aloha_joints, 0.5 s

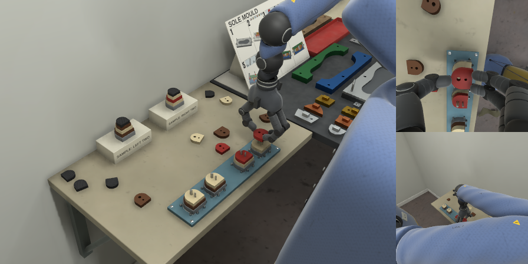R joints 119 48 -123 140 -69 5 -6, 507 -242 83, -1 0 -100, -100 -5 1, 37, tips 0 -32 159, 15 28 160, -15 28 160. Torso joints 630. Base. Camera -119 675 967, 55 -55 -63, -71 -71 1
[2.083, 0.837, -2.148, 2.440, -1.203, 0.090, -0.105, 0.25, 0.000, -0.032, 0.159, 0.015, 0.028, 0.160, -0.015, 0.028, 0.160, 0.630, 0.000, 0.000, 0.000]

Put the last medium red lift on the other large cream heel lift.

[2.076, 0.838, -2.150, 2.440, -1.201, 0.081, -0.106, 0.15, 0.000, -0.023, 0.155, 0.015, 0.021, 0.157, -0.015, 0.021, 0.158, 0.630, 0.000, 0.000, 0.000]
